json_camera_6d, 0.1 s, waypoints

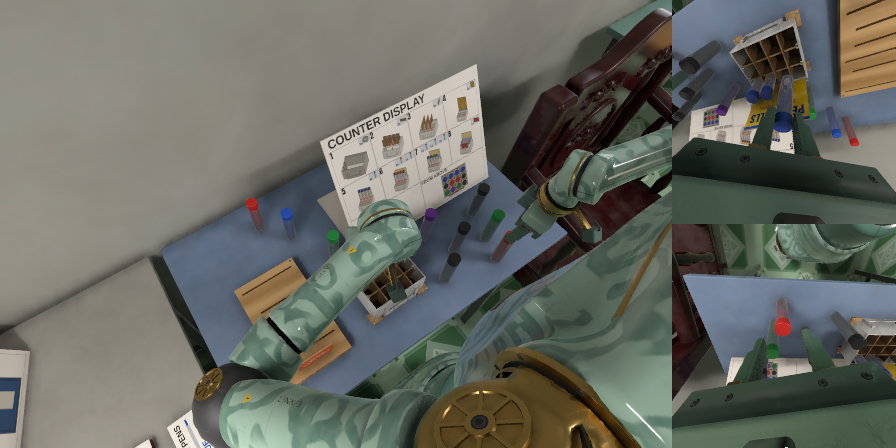R 378 8 851, -11 41 91, -65 66 -38, 50. L 72 46 772, 0 17 99, -100 1 -1, 24. Base. Camera 893, -2 -51 -86
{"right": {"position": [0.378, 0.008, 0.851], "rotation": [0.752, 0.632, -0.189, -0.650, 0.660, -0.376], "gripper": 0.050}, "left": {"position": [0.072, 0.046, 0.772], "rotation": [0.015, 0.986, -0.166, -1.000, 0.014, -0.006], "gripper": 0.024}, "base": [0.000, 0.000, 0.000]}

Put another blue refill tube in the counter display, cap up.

{"right": {"position": [0.378, 0.011, 0.857], "rotation": [0.753, 0.630, -0.189, -0.649, 0.662, -0.376], "gripper": 0.050}, "left": {"position": [0.079, 0.043, 0.785], "rotation": [0.014, 0.982, -0.186, -1.000, 0.016, 0.009], "gripper": 0.015}, "base": [0.000, 0.000, 0.000]}
